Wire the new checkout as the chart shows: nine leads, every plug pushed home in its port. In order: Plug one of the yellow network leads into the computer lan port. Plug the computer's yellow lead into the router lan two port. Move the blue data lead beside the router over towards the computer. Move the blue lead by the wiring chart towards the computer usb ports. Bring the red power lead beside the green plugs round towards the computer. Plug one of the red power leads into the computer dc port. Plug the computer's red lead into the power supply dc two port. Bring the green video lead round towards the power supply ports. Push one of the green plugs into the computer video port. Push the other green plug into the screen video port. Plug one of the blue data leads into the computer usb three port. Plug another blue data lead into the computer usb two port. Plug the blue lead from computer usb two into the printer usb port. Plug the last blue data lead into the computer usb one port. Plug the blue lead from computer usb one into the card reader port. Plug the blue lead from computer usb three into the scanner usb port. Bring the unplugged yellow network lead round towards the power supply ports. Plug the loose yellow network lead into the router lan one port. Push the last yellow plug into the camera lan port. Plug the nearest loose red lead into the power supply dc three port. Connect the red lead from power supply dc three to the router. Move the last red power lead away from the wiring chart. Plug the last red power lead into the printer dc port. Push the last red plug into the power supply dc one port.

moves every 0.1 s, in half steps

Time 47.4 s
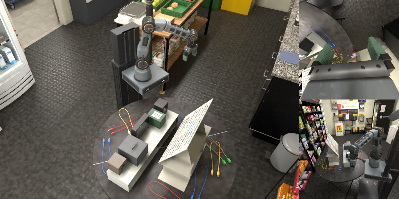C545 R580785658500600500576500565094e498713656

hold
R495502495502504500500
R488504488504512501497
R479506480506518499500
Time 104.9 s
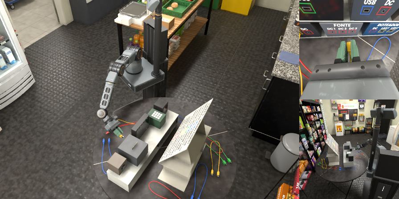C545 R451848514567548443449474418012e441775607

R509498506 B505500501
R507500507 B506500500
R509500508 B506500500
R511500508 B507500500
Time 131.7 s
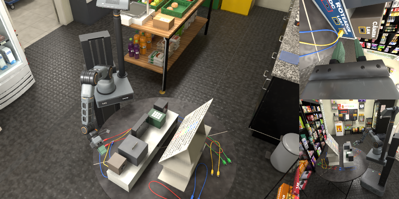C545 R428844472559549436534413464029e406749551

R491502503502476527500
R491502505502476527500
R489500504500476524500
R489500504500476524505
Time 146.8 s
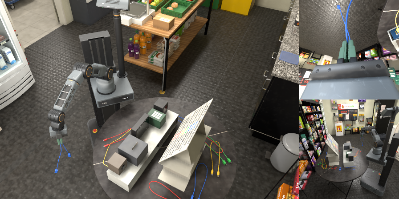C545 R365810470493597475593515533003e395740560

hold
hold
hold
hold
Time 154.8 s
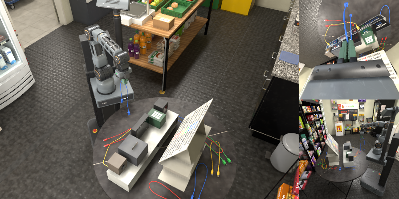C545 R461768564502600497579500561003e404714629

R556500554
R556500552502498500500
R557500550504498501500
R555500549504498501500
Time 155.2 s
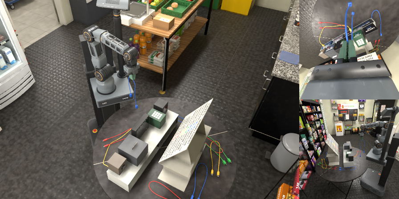C545 R473768575501600498578500562003e403714625

R557502550502498500500
R556502552
R556502552502498500500
R554502551
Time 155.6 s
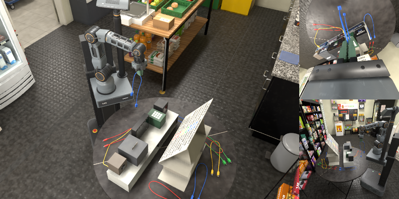C545 R486769587500600499577501563003e407713620

R551504549502498498500
R532504529502498498500
R511502510
hold
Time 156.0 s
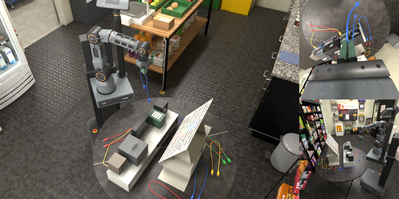C545 R491769592501600500577500564003e410712618

hold
R525506522
R550512544500498500500
R557516550
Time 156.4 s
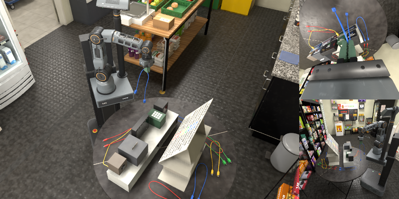C545 R498771599500600500576500565003e414712617

R553518549
R549522548502500500500
R551526551
R551528547
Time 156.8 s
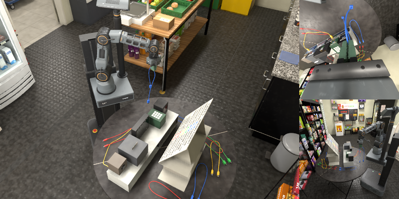C545 R509777609500600500576500565003e425713616

R550528544
R550528544
R550530544
R542538541
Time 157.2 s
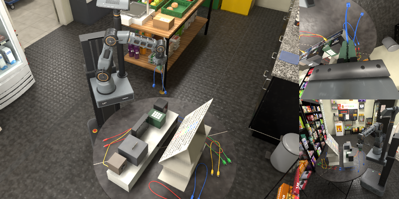C545 R520783619500600500576500565003e436715617

R533548536
R510558514
R485560490
R470556473
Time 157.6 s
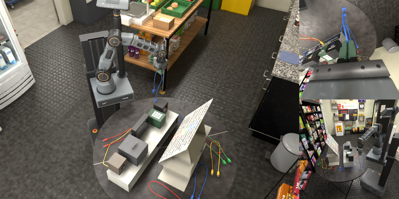C545 R521796621500600500576500565003e442717618

R463548466
R456544460
R452542458
R452542458
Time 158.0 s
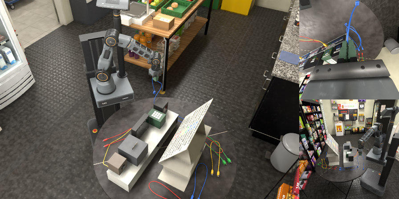C545 R511806612500600501576499565003e437716616

R454546458
R458550461
R461552463
R461552463
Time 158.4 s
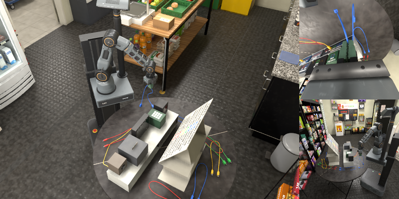C545 R502818603500600501576499565003e436715614

R461550463
R461550463
R461552463
R461552463
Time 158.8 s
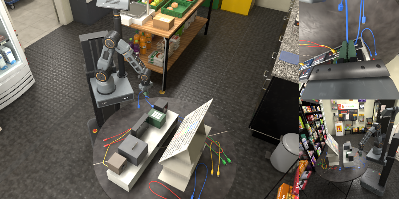C545 R493829595500600501576499565003e438716611

R461550463
R461550465
R459552465
R461552463
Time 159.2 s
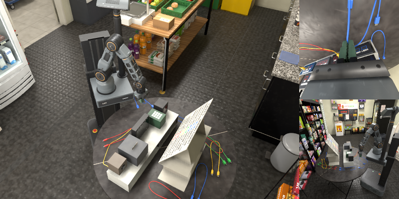C545 R484841587500600501576499565003e443718605

R461552465
R461554465
R461554465
R466544470
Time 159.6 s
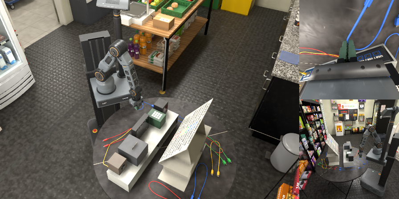C545 R476853580500600501576499565003e449723596

R482524485
hold
R500500500
hold
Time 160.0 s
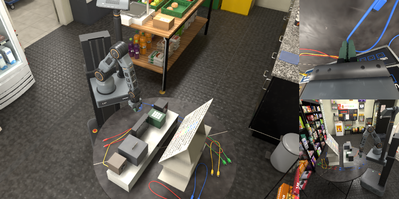C545 R474855579500600500576500565003e451725594

hold
hold
hold
hold
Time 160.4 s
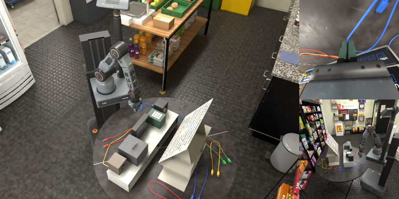C545 R474855579500600500576500565003e451725594

R500498502
hold
hold
hold
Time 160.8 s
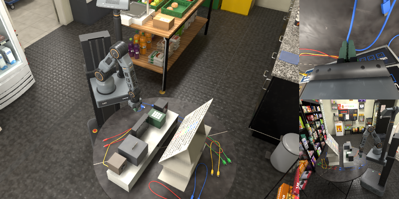C545 R474855579500600500576500565003e450725594

hold
hold
hold
hold
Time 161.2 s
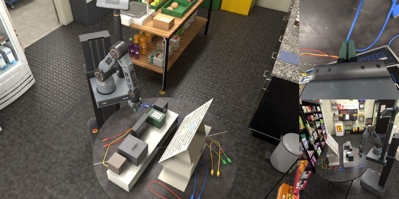C545 R474855579500600500576500565003e450725594

hold
hold
hold
hold
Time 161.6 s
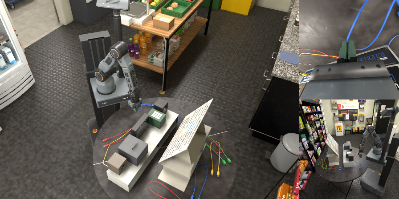C545 R474855579500600500576500565003e450725594

hold
hold
hold
hold
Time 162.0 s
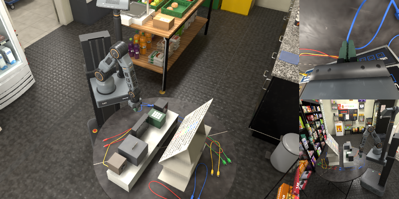C545 R474855579500600500576500565003e450725594

hold
R500504490500498500500
R499510480
R501516472500496500500
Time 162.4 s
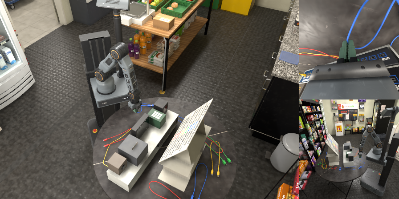C545 R474856576500600500575500566003e451726592

R501518468
R495524467498496500500
R491530470498494500500
R488536474
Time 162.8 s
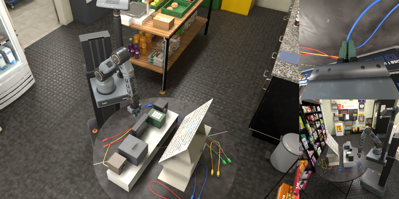C545 R473862569500600500573500569003e454730585

R487538478500498500500
R486538484500496500500
R488536484500496500500
R488532486
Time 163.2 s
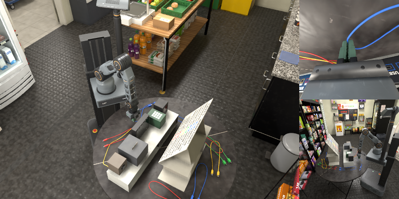C545 R470871565500600500571500570003e457737578

R488526488500498500500
R491520491
R493516493500498500500
hold
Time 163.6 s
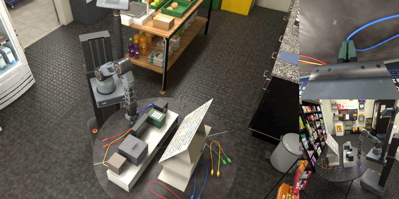C545 R468875563500600500570500571003e458742573

hold
R500500500
hold
R500500500500500500519
hold
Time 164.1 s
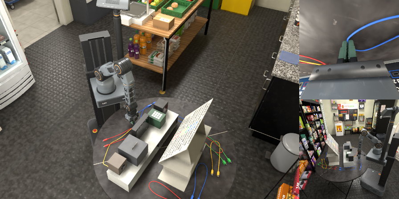C545 R468875563500600500570500571004e458742573

hold
hold
hold
hold
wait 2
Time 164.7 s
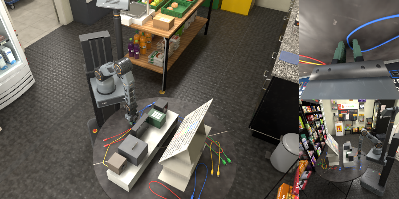C545 R468875563500600500570500571022e458742573

R500484498
R502464498500502500504
R502446498500504500500
R504434499500506500505
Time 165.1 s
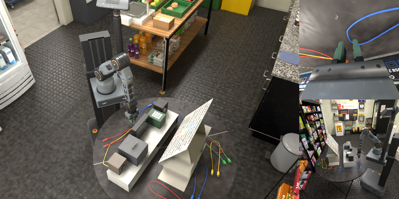C545 R469866563500600500572500570022e454736577

R508422499500508500500
R512414502500508500500
R515412507500510502500
R517412509500510502500
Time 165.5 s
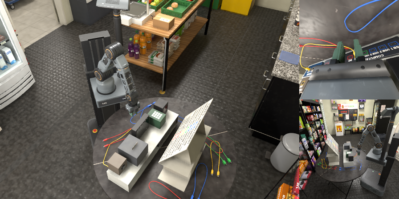C545 R472847564500600499577500564027e444723589

R517416509502510500500
R515420508502510500503
R513430508500508500500
R513446508500506500500
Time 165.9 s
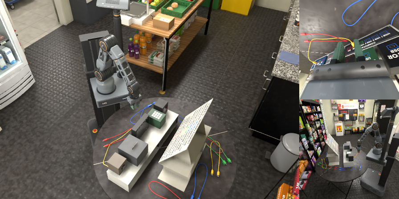C545 R475830566500600500581500559027e433716601

R507470505
R502490500500502500500
hold
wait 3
B500500502
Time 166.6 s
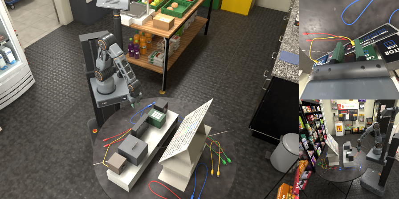C545 R475828566500600500581500558030e431715603

B499500506
B499500513
B498500520
B498500526
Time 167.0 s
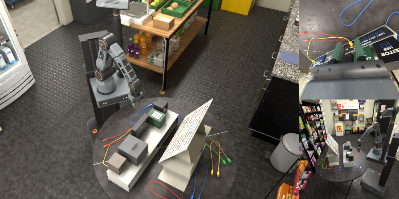C545 R477828569500600500579500561030e432715604

R502500502 B497500531
B496500537
B496500543
B496500549
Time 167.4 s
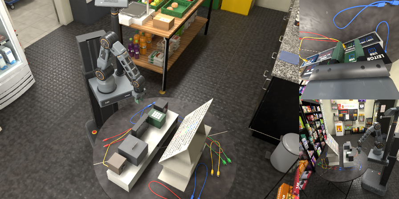C545 R483828578500600500572500569030e434715608

B495500554
B494500558
B494500563
B494500567
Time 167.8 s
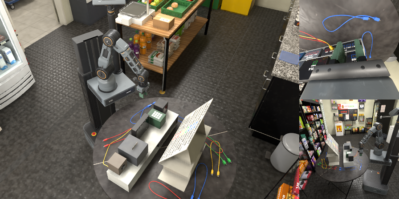C545 R490828595500600500559500581030e437715615

B493500570
B493499573
B493499577
B493499580
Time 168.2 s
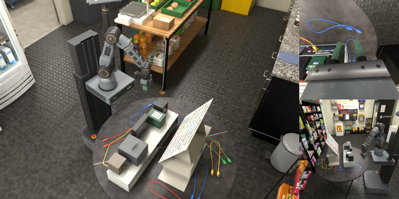C545 R495828617500600500539500592030e438715625

R500500502 B492499580
B492499583
B492499583
B492499582
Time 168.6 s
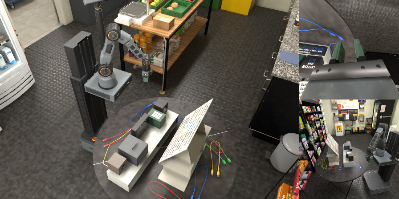C545 R494828642500600500515500599030e437715635

B492499584
B492499583
B492499581
B493499580
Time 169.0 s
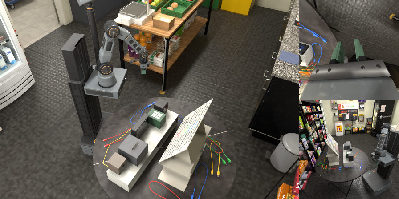C545 R487828666500600500489500599030e433715645

B493499578
B493499575
B493499571
B493499568
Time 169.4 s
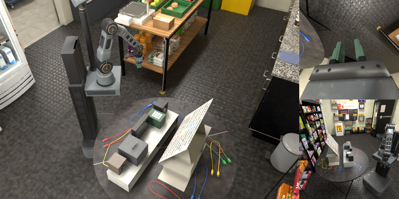C545 R475828686500600500466500594030e428715653

B494499564
B495499560
R502500498 B495499556
B495499551
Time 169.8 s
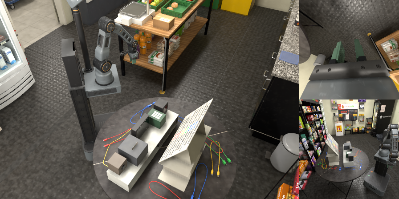C545 R463828700500600500449500586030e422715659

B496499545
B497499539
B497499534
B497499529
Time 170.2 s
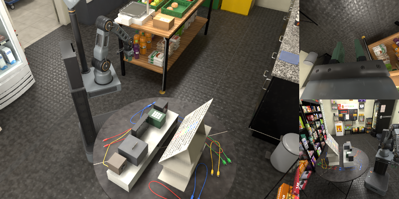C545 R453828708500600500438500579030e418715662

B498499522
B499500515
R502500498 B499500510
B500500504
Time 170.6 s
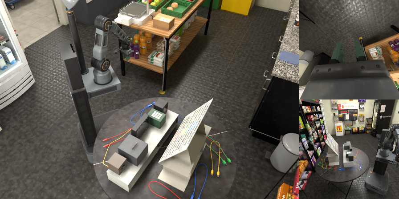C545 R448828710500600500434500575030e416715663

B504500500
B511500499
B518500501
B524500503
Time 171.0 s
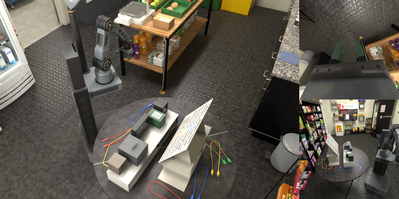C545 R453828712500600500435500576030e420715665

B530500504
B536500504
B542500503
B547500503
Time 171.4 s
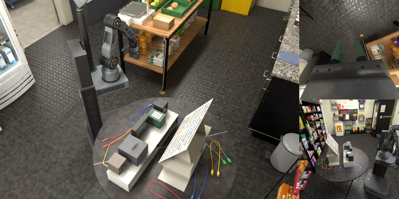C545 R467828719500600500435500576030e434715671

B552500503
B557500503
B561500503
B564501503
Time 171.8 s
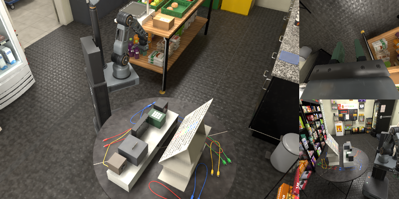C545 R489828730500600500435500576030e457715682

B566501502
B569501500
B570500499
R500500500 B571500500
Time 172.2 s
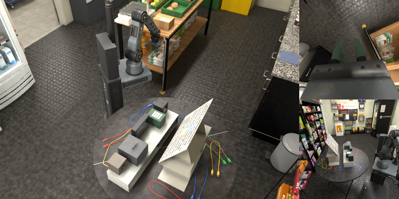C545 R517828743500600500434500576030e484715696

B570501501
B570501501
B570500499
B567500498
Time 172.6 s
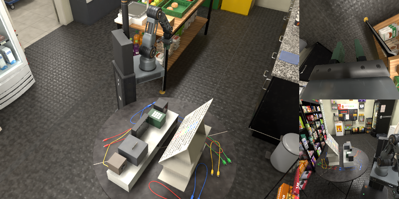C545 R545828757500600500434500575030e512715710

B565500499
B561500500
B557500500
B554500500
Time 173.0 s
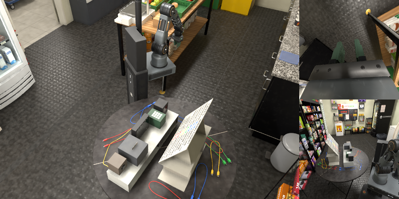C545 R570828769500600500434500575030e537715722

B549500500
B544500500
B537500500
B532500500
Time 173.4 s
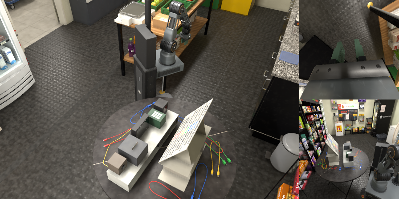C545 R588828778500600500434500575030e555715730

B526500500
B519500500
B512500500
hold
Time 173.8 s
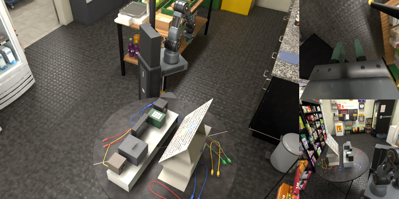C545 R596828782500600500434500575030e563715734

B502500497
B504500491
B508500485
B511500478
